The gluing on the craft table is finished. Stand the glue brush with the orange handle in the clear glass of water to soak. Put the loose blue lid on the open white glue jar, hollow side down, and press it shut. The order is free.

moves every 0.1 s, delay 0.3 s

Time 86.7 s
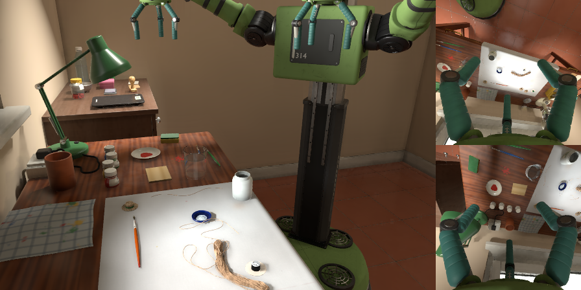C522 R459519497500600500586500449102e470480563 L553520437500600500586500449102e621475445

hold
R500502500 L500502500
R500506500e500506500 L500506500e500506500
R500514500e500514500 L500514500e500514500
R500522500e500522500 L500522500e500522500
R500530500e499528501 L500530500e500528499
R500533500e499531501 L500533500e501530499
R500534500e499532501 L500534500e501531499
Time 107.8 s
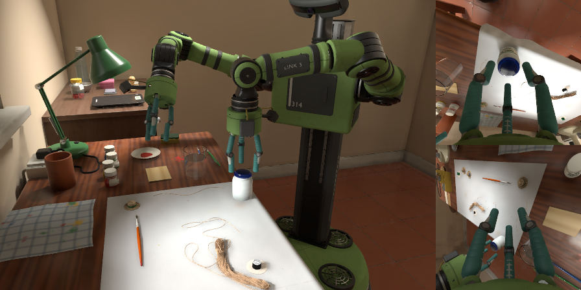C522 R460575454494576436417532546040e465531561 L515591444500600500589500454056e584526454

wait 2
L500501500
L500505500
L500510500e498501501
L500515500
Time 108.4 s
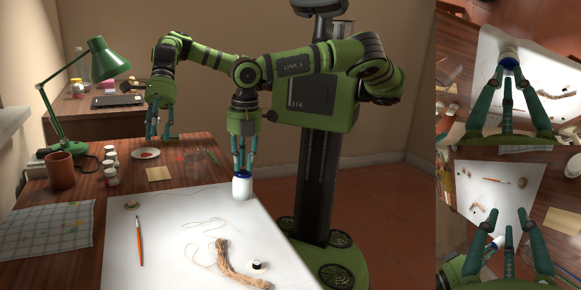C522 R460575454494576436417532546040e465531561 L515592444500600500589500454022e584526454

L500516500
L500514500
L500514500500500499500
hold
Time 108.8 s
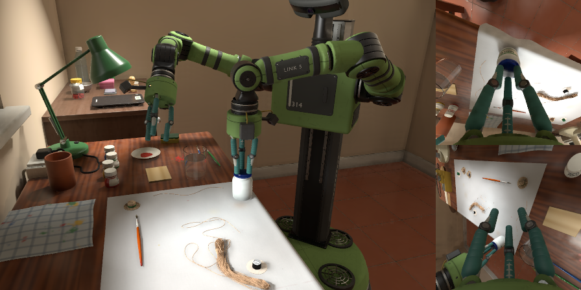C522 R460574455494576436417532546040e465531561 L515593444499600500589501454022e584526454

hold
L500513500
hold
hold
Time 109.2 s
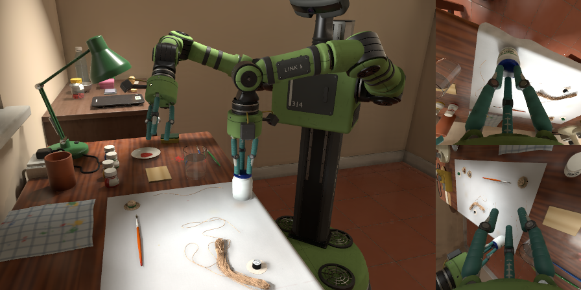C522 R460574455494576436417532546040e465531561 L515594444499600499589501454022e584526454

hold
L500505500
L500499500
L500499500
L500498500501500499534
hold
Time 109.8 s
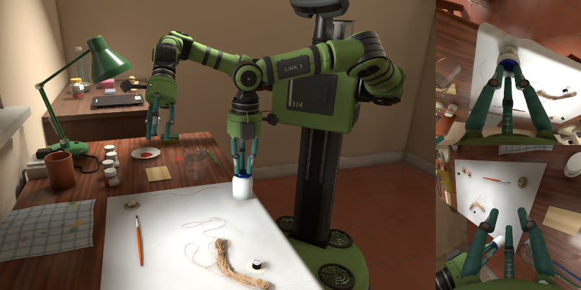C522 R460574455494576436417532546040e465531561 L515594444499600499589500454022e584526454

hold
L500499500
hold
hold
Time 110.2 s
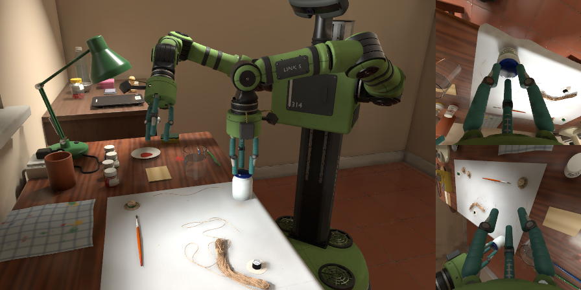C522 R460575455494576436417532546040e465531561 L515593444500600500589500454055e584526455

L500501500
L500506500
L500512500
L500512500
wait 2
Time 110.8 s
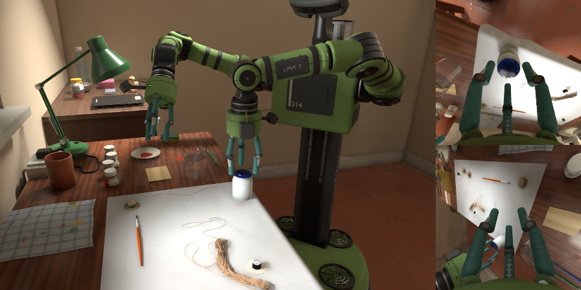C522 R460575454494576436417532546040e465531561 L515594444500600500589500454056e583527454

hold
hold
L500500500500500500474
hold
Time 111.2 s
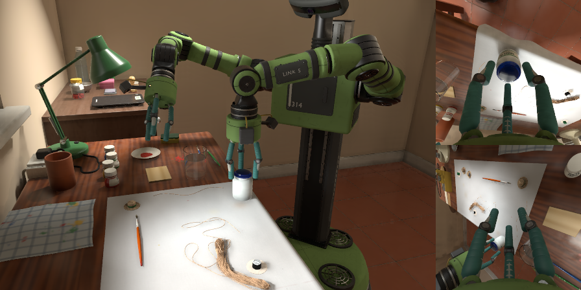C522 R460575454494576436417532546040e465531561 L515596444500600500589500454056e583528454

hold
hold
hold
hold
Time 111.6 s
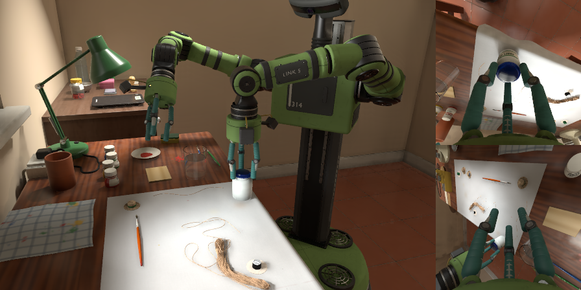C522 R460575454494576436417532546040e465531561 L515596444500600500589500454044e583528454

hold
hold
L500497500
L500494500
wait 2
L500498500
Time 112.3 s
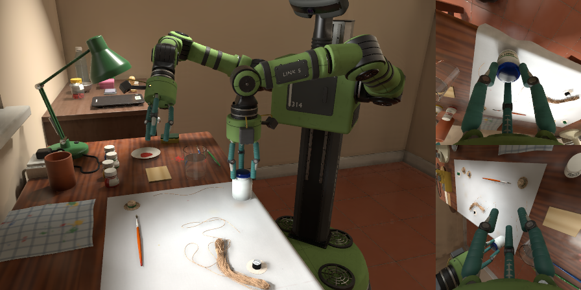C522 R460575454494576436417532546040e465531561 L515596444500600500589500454043e583528454

hold
hold
hold
hold
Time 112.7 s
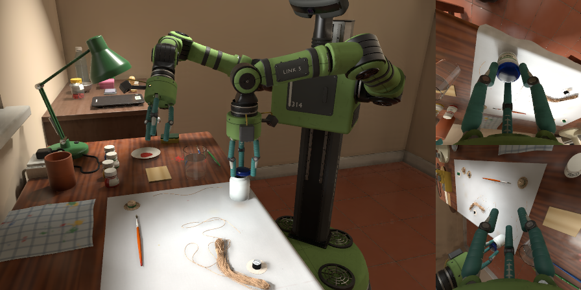C522 R460575454494576436417532546040e465531561 L515595444500600500589500454043e583527454

hold
L500498500
L500489500
L499479499
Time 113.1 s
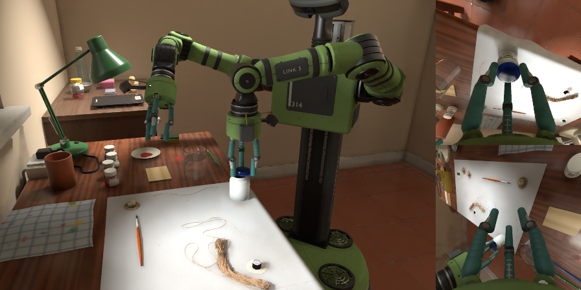C522 R460575454494576436417532546040e465531561 L515594444500600500589500454043e583527454

L496470498
L494468498e493491511
L494475498
hold
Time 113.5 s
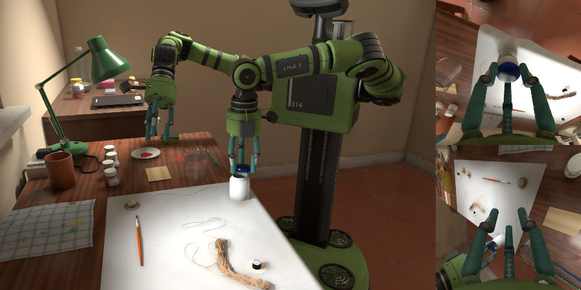C522 R460575454494576436417532546040e465531561 L515591444500600500589500454043e584526454

hold
hold
hold
hold
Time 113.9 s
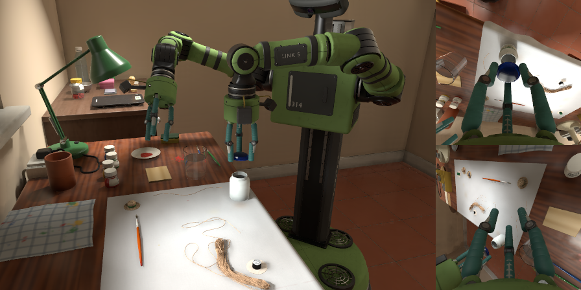C522 R460575454494576436417532546040e465531561 L513584444500600500589500454043e582524457

L500508500
L500516500
L500528500
L500534500
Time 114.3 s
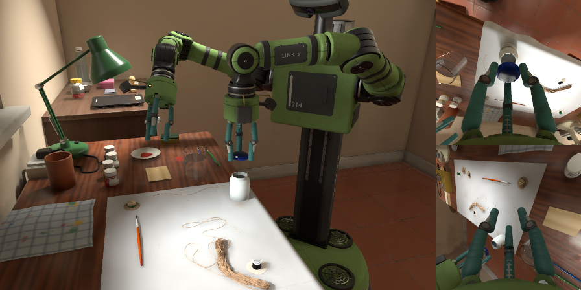C522 R460575454494576436417532546040e465531561 L513584443500600500589500454043e582524457

L500532500
L500524500
L500516500
L500509500
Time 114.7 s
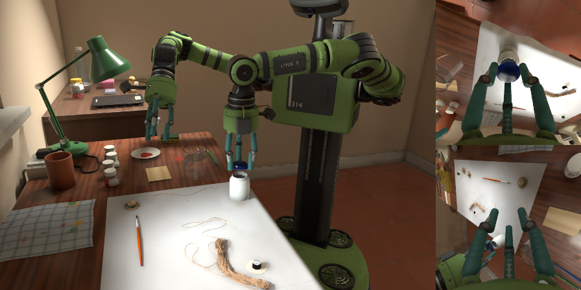C522 R460575454494576436417532546040e465531561 L513593443500600500589500454043e582528455

hold
hold
hold
L500502500
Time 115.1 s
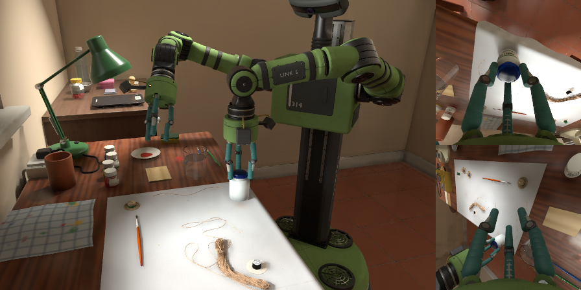C522 R460575455494576436417532546040e465531561 L513596443500600500589500454043e582529455

L500500500500500500512
hold
hold
hold
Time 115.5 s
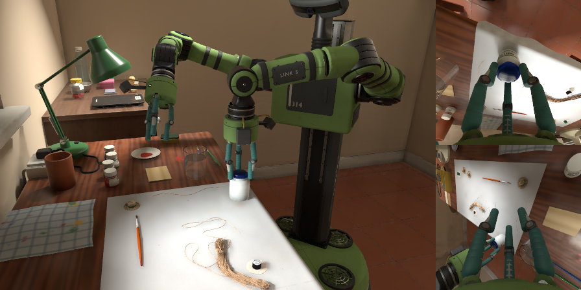C522 R460575455494576436417532546040e465531561 L513596443500600500589500454047e582529455

L500498500
L500490500
L500483500e500490505
L500483500
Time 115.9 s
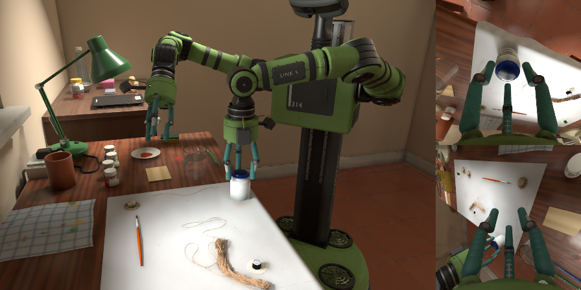C522 R460575454494576436417532546040e465531561 L513596443500600500589500454056e582529455

hold
hold
hold
hold
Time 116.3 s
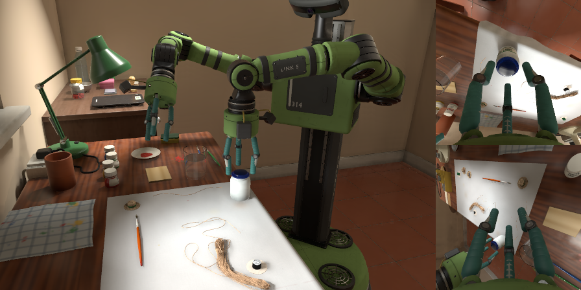C522 R460575455494576436417532546040e465531561 L513592443500600500589500454056e582527456

L500500500500500500466
hold
hold
hold
